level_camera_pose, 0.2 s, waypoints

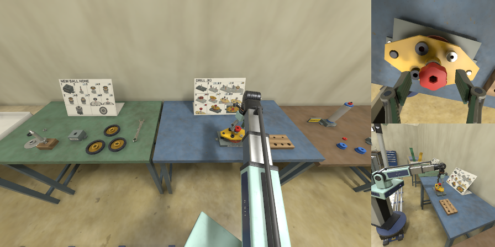R 339 590 547, 0 100 0, 95 0 31, 70. Base. Camera 716, 0 71 71, 100 0 0
R585647387500600500595500531070 B500500500

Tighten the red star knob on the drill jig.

R585647387500600500594500533070
